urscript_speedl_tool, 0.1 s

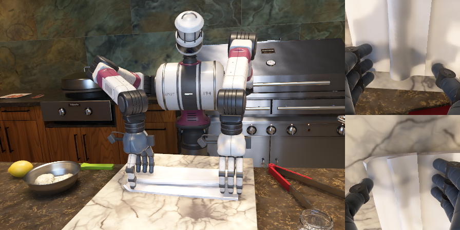R -125 386 792, 0 100 0, 24 0 97, 84, tips 0 -52 145, 23 50 147, 0 50 147, -23 50 147. L 154 389 740, 0 100 0, 24 0 97, 84, tips 0 52 145, 23 -49 147, 0 -50 147, -23 -50 147. Camera 436, -1 24 97, 100 5 0

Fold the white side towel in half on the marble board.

speedl(in_tool([0.000, -0.012, 0.001, 0.00, 0.00, 0.00]), a=5) # right
rq_move(84) # right
set_thumb([0.000, 0.000, 0.000]) # right
set_index([0.000, 0.000, 0.000]) # right
set_middle([0.000, 0.000, 0.000]) # right
set_ring([0.000, 0.000, 0.000]) # right
speedl(in_tool([0.001, -0.012, 0.000, 0.00, 0.00, 0.00]), a=5) # left
rq_move(84) # left
set_thumb([0.000, 0.000, 0.000]) # left
set_index([0.000, 0.000, 0.000]) # left
set_middle([0.000, 0.000, 0.000]) # left
set_ring([0.000, 0.000, 0.000]) # left
